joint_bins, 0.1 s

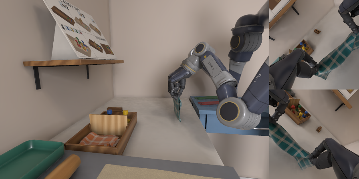R joints 74 25 -52 124 37 -100 -9, 405 -295 945, 1 0 -100, 99 17 1, 0, tips 13 39 124, 23 42 123, 5 48 125, -10 43 56, -22 42 51. L joints -26 36 -34 101 -8 -106 45, 405 -100 944, 0 0 -100, -98 18 0, 0, tips 16 -42 124, 23 -47 125, 8 -49 126, -10 -43 56, -22 -42 51. Torso joints 579. Base. Camera 444 668 1114, 21 -96 -17, -98 -21 -3

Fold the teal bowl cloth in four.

130 124 126 128 125 132 125 0 128 128 128 128 128 128 128 128 128 128 128 128 128 128 128 131 126 124 128 127 131 129 0 128 128 128 128 128 128 128 128 128 128 128 128 128 128 128 128 128 128 128
